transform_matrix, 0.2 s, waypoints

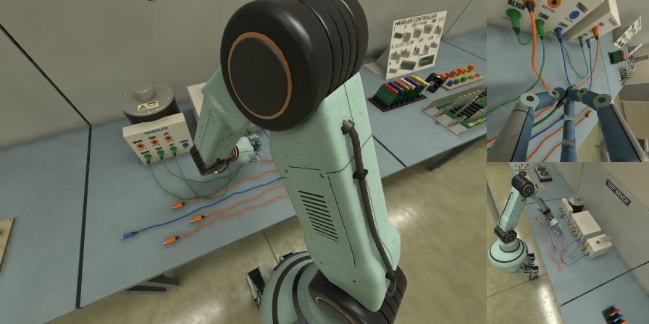R 432 -25 133, 36 -73 -57, -65 -64 41, 9, tips 0 -14 147, 7 4 144, -11 9 147. Base. Head -22 55. Camera 39 183 669, 53 -22 -82, -38 -93 0
matrix: 0.668 -0.649 0.364 0.432 -0.222 -0.641 -0.735 -0.025 0.710 0.410 -0.573 0.133; gripper: 0.009; thumb: 0.000 -0.014 0.147; index: 0.007 0.004 0.144; middle: -0.011 0.009 0.147
base: 0.000 0.000 0.000
head: -0.385 0.961

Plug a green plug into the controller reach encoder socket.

matrix: 0.698 -0.476 0.534 0.450 -0.052 -0.778 -0.626 -0.009 0.714 0.410 -0.568 0.134; gripper: 0.000; thumb: 0.000 -0.010 0.145; index: 0.006 0.004 0.144; middle: -0.007 0.004 0.144
